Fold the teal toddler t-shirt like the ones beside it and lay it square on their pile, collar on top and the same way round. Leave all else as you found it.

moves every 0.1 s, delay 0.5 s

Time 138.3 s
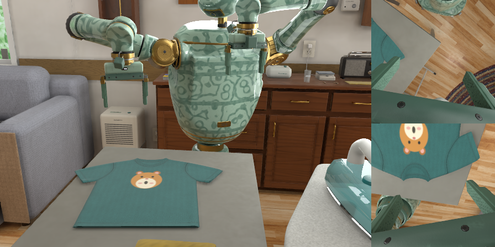C518 R455571502500600500404500473110e408512557 L551550530500600500597500526110e620491553

hold
R500498495499500500500
R501495486498501500500
R503492477497501499500
R503491472496502499500
R503489468495502499500 L500499501
R504488465495502499500
R504487462495502499500
R504487460494503499500
R504486459493503499500
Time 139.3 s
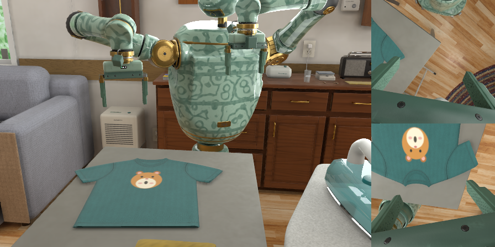C518 R456568495501600497403500474110e409511554 L551550530500600500597500526110e620491553

R504485458493503499500
R504485458493502499500
R504486459493502498500
R504486460494503498500
R504486461494503499500
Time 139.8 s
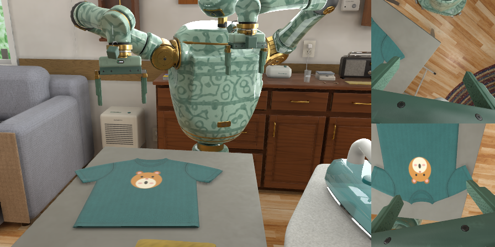C518 R458562476502599489402500479110e417504544 L551550530500600500597500526110e620490553

R504487464494502499500
R503488467494502499500
R502489471495502500500e514505484
R502490475495502500500e510508485
R502493483e506508490
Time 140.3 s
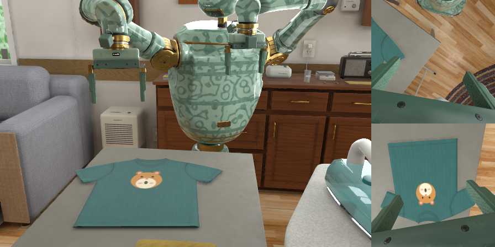C518 R459556454504598480401500484110e428499533 L551550530500600500597500526110e620490553

Re503503496
hold
hold
hold
hold
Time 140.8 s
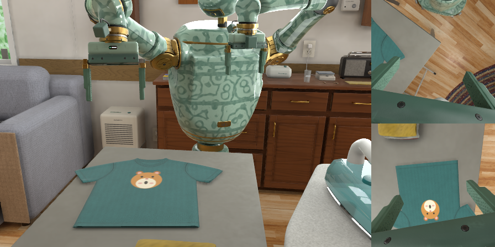C518 R461551438504596472401500487110e437500523 L551550530500600500597500526110e620490553

hold
B499498501
B496495504
B493492507
R499499501 B491489509
B488485512
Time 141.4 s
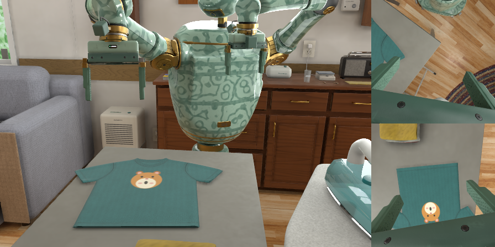C518 R461550437503596471401500487110e438501522 L551550530500600500597500526110e620490553

B486482515
B483479517
B481476519
B479473521
B477470524
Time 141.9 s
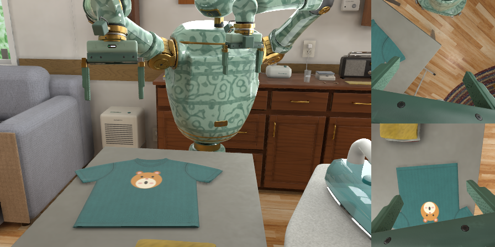C518 R460550438504596471401500485110e436501522 L548550532500600500596500528110e617491556

B475468526
B474466527
B472464528
B471463530
B470462531
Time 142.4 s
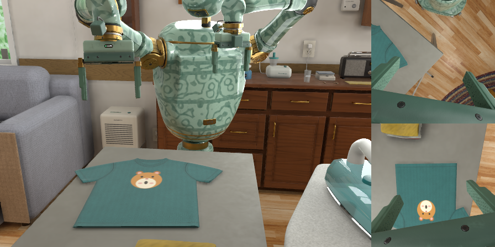C518 R458550439506596472402500478110e428501522 L539550540500600500594500535110e607491567

B470460531
B469459532
B468458533
B468458533
B468459533
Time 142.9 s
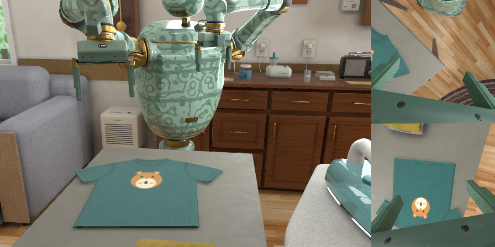C518 R454550441509596472405500468110e417501520 L524550549500600500590500544110e590491583

B468459533
B469459533
B470461532
B470462530
B471463529
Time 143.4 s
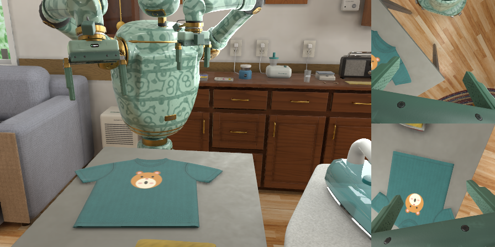C518 R450550442512596474410500457110e403501516 L506550559500600500584500555110e567491600

B473464529
B474466527
B475468525
B477471523
B480474521
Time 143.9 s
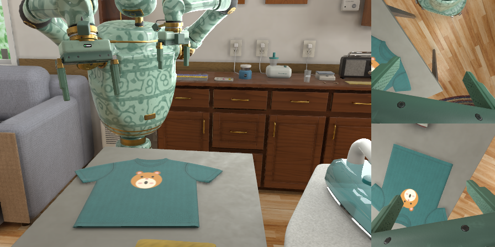C518 R446550443515596475415500447110e391501511 L488550565500600500577500564110e544491614

B482477518
B484479516
B486483514
B489486512
B491489509
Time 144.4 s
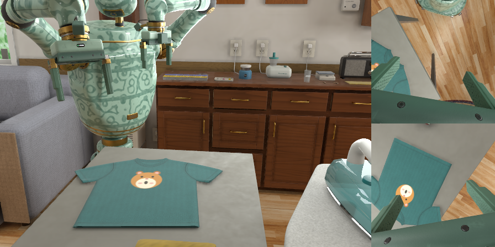C518 R442550444518596477421500439110e380501506 L473550569500600500570500571110e523491623

B494492506
B496496503
hold
hold
hold
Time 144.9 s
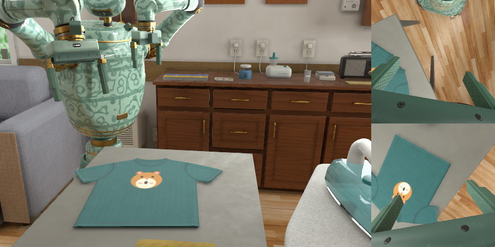C518 R440550444519596478424500435110e375501502 L464550571500600500566500575110e510491627

hold
hold
hold
hold
B500499501
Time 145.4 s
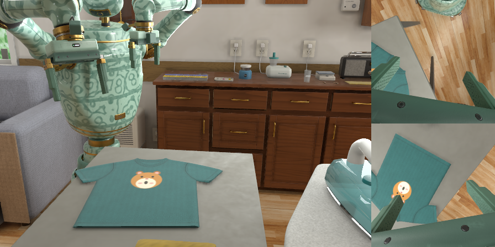C518 R440550444519596478425500434110e373501502 L463550571500600500566500575110e508490628

B499495503
B498489506
B497482509
B497476513
B496470516
B495465519
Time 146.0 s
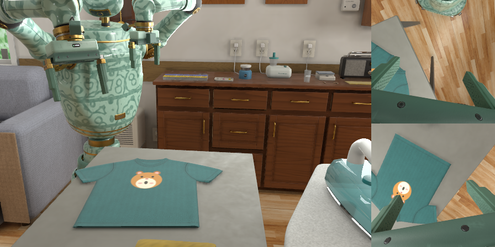C518 R440550444519596478425500434110e374501502 L463550571500600500566500575110e508491628

B495460521
B494456524
B494453525
B494451527
B493448528
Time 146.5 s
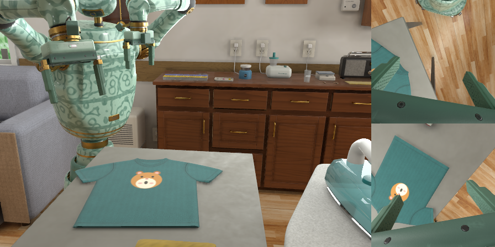C518 R439550438520596479427500431110e371501494 L457550567500600500563500578110e500491625

B493447528
B493448528
B493448528
B493449527
B494452526
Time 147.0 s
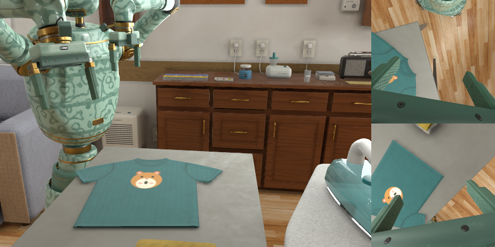C518 R439550427522596480434500425110e366501476 L445550556500600500556500583110e483491618

B494455524
B495459522
B495464520
B496469516
B496474514
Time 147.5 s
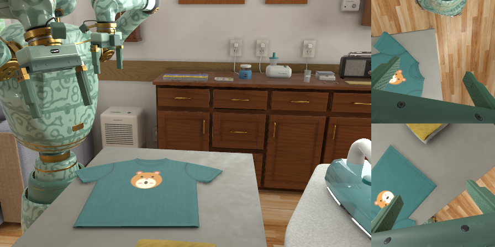C518 R439550413523596483442500419110e361501454 L433550542500600500547500588110e463491608

B497481510
B498487507
hold
B501496502
B504492504
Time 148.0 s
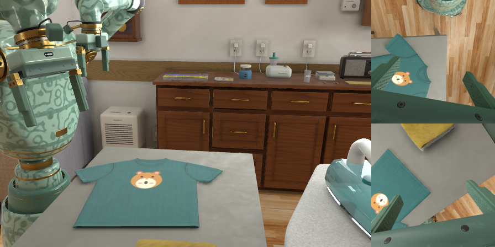C518 R441550402525596485448500414110e360501437 L424550530500600500540500592110e449491598

B507485507
B510477510
B514470513
B517464517
B519459519
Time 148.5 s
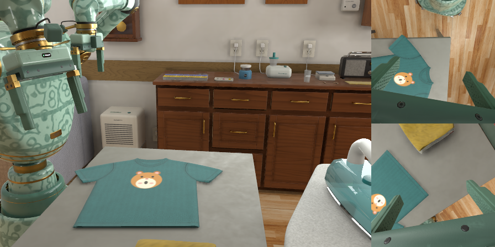C518 R441550399525596485450500413110e360501432 L422550527500600500538500593110e445491595

B522454521
B524449523
B524447524
B525446525
B526446525
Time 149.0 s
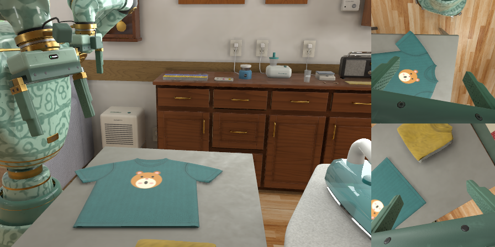C518 R449550389526596486454500411110e366501418 L424550516500600500534500594110e445491585

B526446524
B524448523
B523451522
B521455521
B519460518
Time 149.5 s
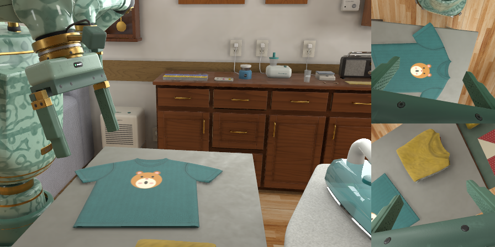C518 R466550369527596489462500408110e381501392 L430550493500600500526500597110e445491564

B516465516
B513471513
B510479510
B506487506
B503493503
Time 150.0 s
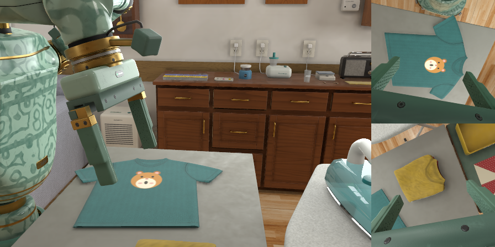C518 R484550350528596491470500405110e398501366 L438550471500600500517500598110e447490544

hold
hold
hold
hold
hold
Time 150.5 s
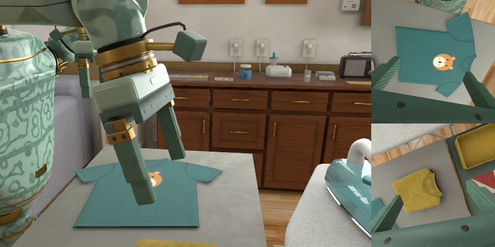C518 R494550342528596492474500403110e407501354 L443550460500600500513500599110e448490533

R498498498
R496495495500501499500
R493491490500502498500
R489488486500502497500
R486486482500502497500e483495495
R483484479500503497500e481494495
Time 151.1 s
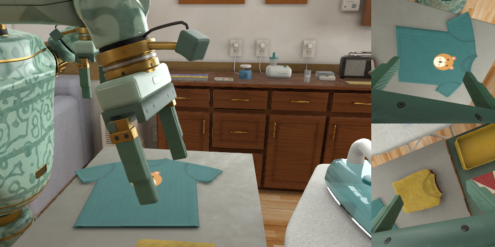C518 R495550341528596492474500403110e407501353 L443550460500600500513500599110e448491533

R479482476501503496500e477496492
R476483474501503495500e473499490
R473484473502504494500e471500490
R471486473503504494500e470504489
R470489474504503494500e469507489
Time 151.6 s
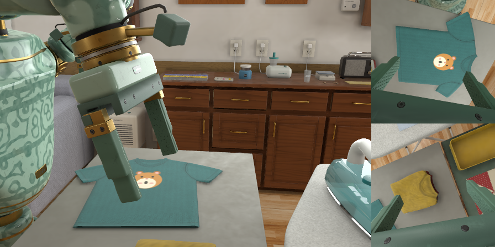C518 R490546336531595491471501404110e402500351 L443550460500600500513500599110e448491533

R469492475504502494500e468510489
R469496478505502493500e468514489
R471501482506501493500e470518489
R475505486508499493500e473523489
R480508492508498492500e477526489
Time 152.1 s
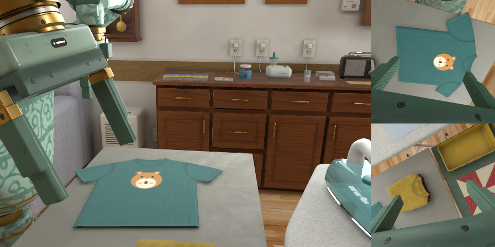C518 R478537322540591492466507406110e387500346 L443550460500600500513500599110e448491533

R486512498508496491500e480530490
R493514505509494491500e486532491
R499515511509491491500
R506517518508489492500
R513521525507487494500e509536494
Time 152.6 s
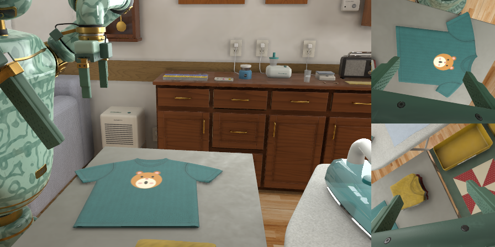C518 R463536311552586501466522408110e371508340 L443550460500600500513500599110e448490533

R519526533506483495500e518537494
R526532543505479497500e528540496
R533535554503475498500e539536500
R538533567500471499500e551529504
R539530578497467500500e557523510
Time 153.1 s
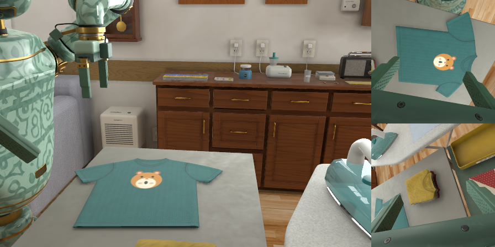C518 R461544315564574522484540410110e364526335 L443550460500600500513500599110e448490533

R537522583494465500500e562511515
R532514586491464499500e562501520
R526507584488465498500e560493525
R519501578485466497500e555485528
R513496570483467496500e550477530
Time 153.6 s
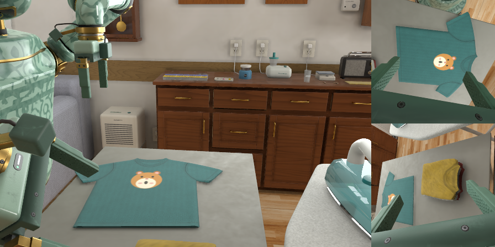C518 R476560340552568551523546414110e381545334 L443550460500600500513500599110e448490533

R508494560481469496500e542472531
R505492551480472496500e535469532
R503490541480476496500e528468531
R502489533481479496500e523468530
R501489525482481496500e518470528
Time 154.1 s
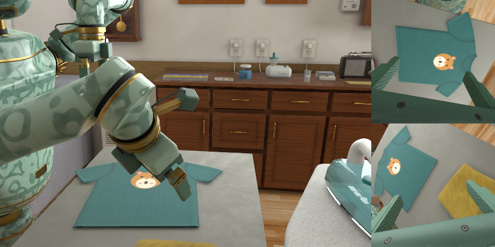C518 R492567384516579559573531439110e413545345 L443550460500600500513500599110e448490533

R500490519483484496500e513473525
R500490514484487497500e509475523
R500491510487490497500e508480520
R500492506490493498500e505485515
R500494504493495499500e502490510
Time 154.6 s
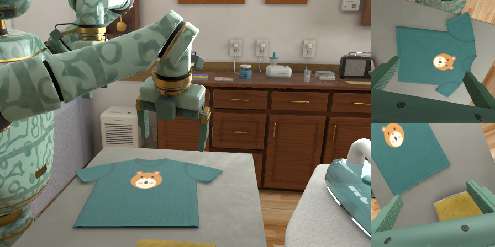C518 R495563410498595531596510475110e432528362 L443550460500600500513500599110e448491533

R500496503496497499500e501494506
R500498501498498499500e500497502
hold
hold
hold
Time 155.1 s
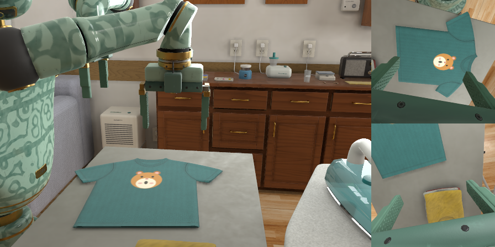C518 R495559417499600504600501497110e437517373 L443550460500600500513500599110e448490533

R499500500 L502501501500501500500
R500502500500500500495 L505502503500503500495
R501505501 L509505505500505500500
R501507502500500500494 L513507507500506500494
R501509502 L518510509500508500500
R501510501500501500493 L521511510500511500494
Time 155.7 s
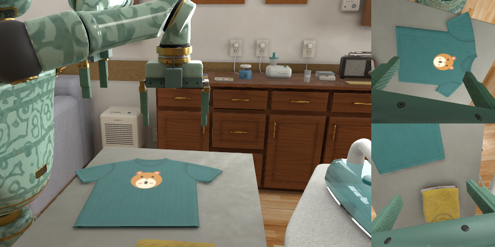C518 R495558418500600500600500500110e437515375 L443550460500600500513500599110e448491533

R501513501 L525513512500513500500
R502515501500500500492 L528515513500514500491
R503516502 L531517515500515499500
R502517502500500500492 L533518516500516499492
R502518502 L534519516500517500500
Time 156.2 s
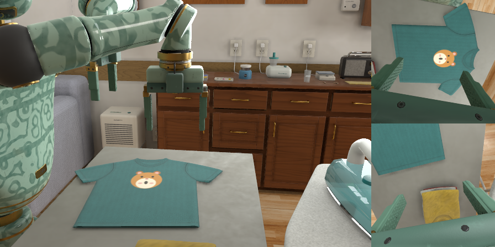C518 R496561418500600500600500500099e438517375 L449553463500600500522500597099e452495536

R502520502500500500491 L536521516501518500492
R503521502 L537522517501518499500
R503521502500500500493 L537522517500518499492
R503520502 L537522517500519499500e506533508
R502521503500500500492 L537523516500519499493
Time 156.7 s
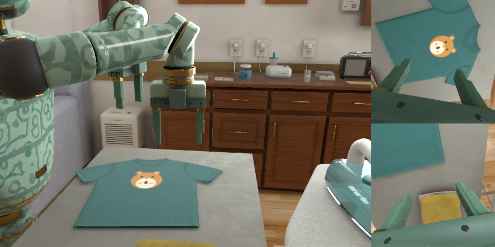C518 R497569419500600500600500500076e439522375 L465561470500600499548501588076e458508543

R502521502 L536523515500518499500
R502521502500500500495 L535523515500517499494
R502520502 L532523514500517500500
R502520502500500499496 L530522512500516500496
R502519501 L527521510500515499500
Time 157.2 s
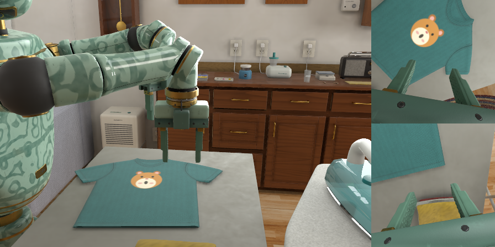C518 R499580420500600500600500500060e441528375 L485573479500600500574500567060e462524547

R501519501 L525521508500514499500
R501517502 L521520507500512499500
R501516502 L517518504500510499500
R501515501499500500500 L514518502499509499500
R500516501 L513519501499508499500
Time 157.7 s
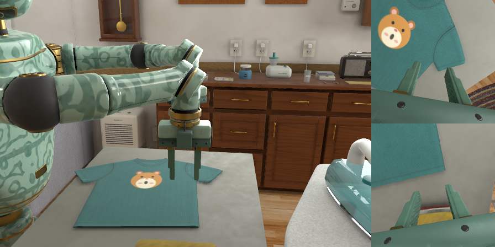C518 R500592421500600500600500500043e442535376 L503585486499600500592501540043e464538547

R500516501 L512521501500508499500
R500517501 L511522501500508499500
R500517501 L510522501500507499500
R500516501 L510521501499506499500
R500514501 L509519500499506499500
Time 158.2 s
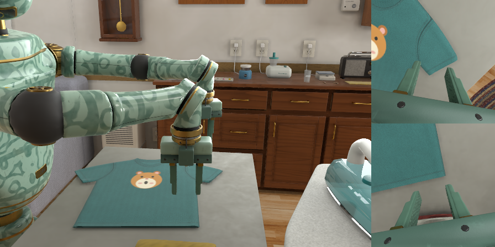C518 R501601422500600500600500500043e443541378 L514597490499600500598501520043e464547542

R500511501 L507516500500505499500
R500508500 L505511499500503499500
R500505500 L503507499500502499500
hold
hold
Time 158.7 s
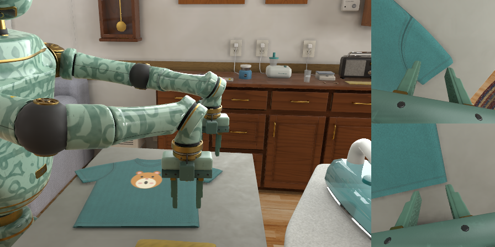C518 R501610422500600500600500500043e443546379 L520609491499600500600501506043e464554536

hold
hold
hold
R499499500
hold
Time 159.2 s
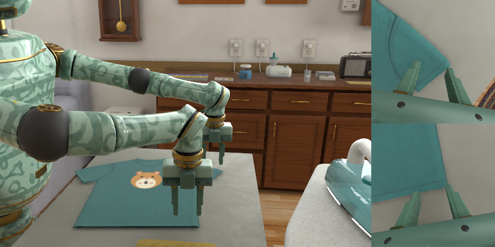C518 R502615423500600500600500500043e443549380 L523615491500600500600500500043e463556533

hold
R499501500 L499500500
R499503500 L499502500
R499505500 L499505500
R498507501 L499507499
R498508502 L499509499
R498509501 L499509500
R499509501 L499508500
R499508501 L499508499
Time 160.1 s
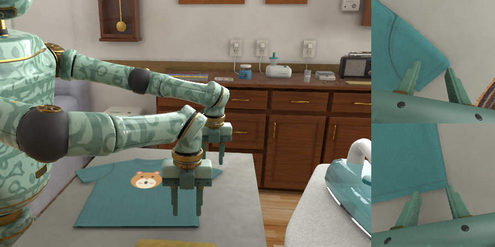C518 R501615423500600500600500500043e443549380 L523615491500600500600500500043e463557533

R499506501 L500506500
R499504501 L500504500
L499501500500501500497
R499500500500500500497 L499500500500501500496
hold
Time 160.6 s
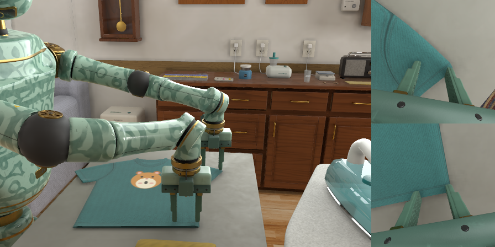C518 R501620423500600500600500500043e443552381 L522620491500600500600500500043e463559532

L500500500500500500503
hold
hold
R500500501 L500501500500499500500
R500501501500499499500 L500502500500499500497
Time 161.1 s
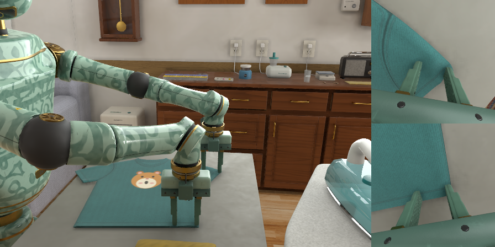C518 R501622424500600500600500500040e443553381 L522622491500600500600500499039e462560531

hold
hold
hold
R500500500500500500495 L499502500500500500496
hold
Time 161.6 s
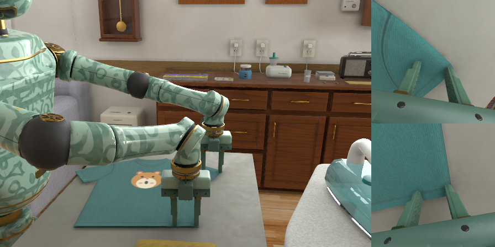C518 R501622424500600500600500499040e443553381 L523622490500600500600500500042e462560531

hold
hold
R499500500500500500493 L499501501500500501493
hold
hold
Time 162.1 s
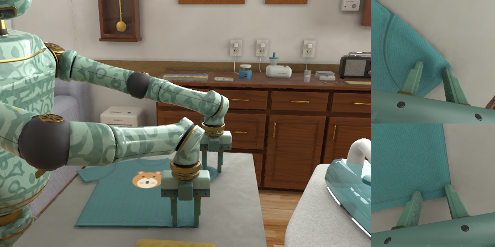C518 R501622424500600500600500500035e443553381 L523622490500600500600500500036e462560531

hold
R500500500500500500492 L499502500500500500492
hold
hold
hold
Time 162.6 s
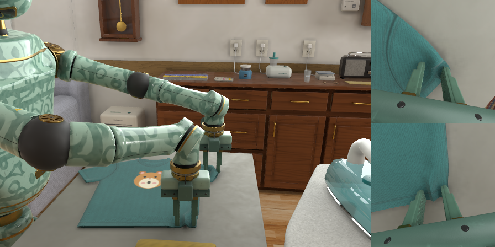C518 R501622424500600500600500500028e443553381 L523622490500600500600500500029e462560531

R500500500500500500493 L499502500500500500492
hold
hold
R500500500500500500495 L500502501500500501495
hold
R500500500500500500497 L499502500500500500500
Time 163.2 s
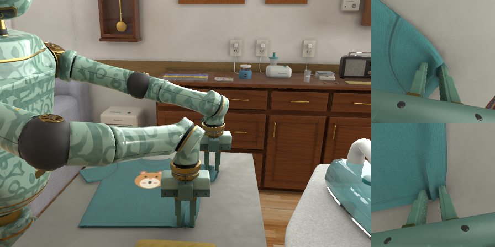C518 R501622424500600500600500500021e443553381 L523622490500600500600500500021e462560531

hold
R500500500500500500504
hold
R500500500500500500495 L500502501500500500495
hold
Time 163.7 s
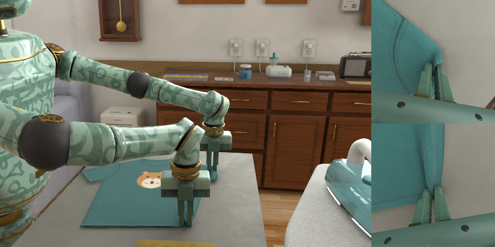C518 R501622424500600500600500500008e443553381 L523622490500600500600500500007e462560530

hold
hold
hold
hold
hold
